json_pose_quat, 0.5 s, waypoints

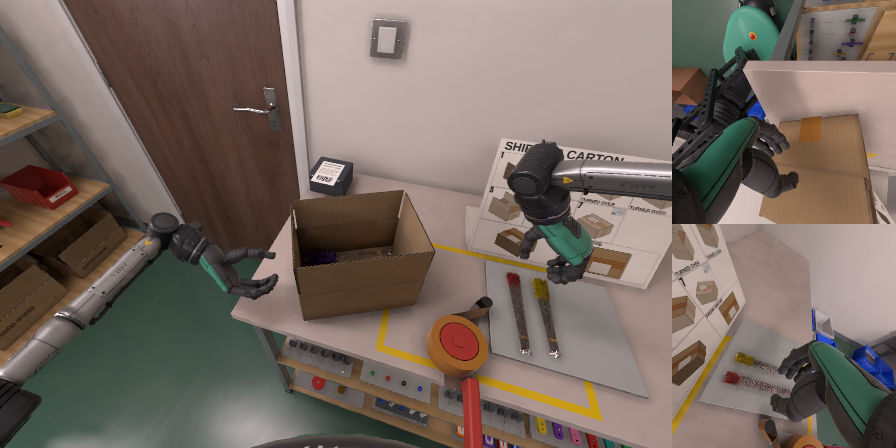R 413 -393 999, 12 -2 -99, -49 -87 -4, 32, tips 14 23 124, 21 70 125, 4 71 125, -12 71 122, -27 72 109. L 442 142 928, 16 -99 -3, 54 6 84, 36, tips 15 -21 124, 21 -72 125, 4 -72 125, -12 -73 122, -28 -74 109. Base. Head 0 45. Camera 91 0 1434, 69 0 -72, 0 -100 0
{"right": {"position": [0.413, -0.393, 0.999], "rotation": [0.004, -0.965, 0.255, -0.061], "gripper": 0.032, "thumb": [0.014, 0.023, 0.124], "index": [0.021, 0.070, 0.125], "middle": [0.004, 0.071, 0.125], "ring": [-0.012, 0.071, 0.122], "little": [-0.027, 0.072, 0.109]}, "left": {"position": [0.442, 0.142, 0.928], "rotation": [0.681, 0.669, 0.260, -0.144], "gripper": 0.036, "thumb": [0.015, -0.021, 0.124], "index": [0.021, -0.072, 0.125], "middle": [0.004, -0.072, 0.125], "ring": [-0.012, -0.073, 0.122], "little": [-0.028, -0.074, 0.109]}, "base": [0.000, 0.000, 0.000], "head": [0.000, 0.786]}

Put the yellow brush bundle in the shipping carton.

{"right": {"position": [0.395, -0.484, 0.885], "rotation": [-0.016, -0.987, 0.153, -0.045], "thumb": [0.015, 0.023, 0.124]}, "left": {"position": [0.442, 0.143, 0.928]}}
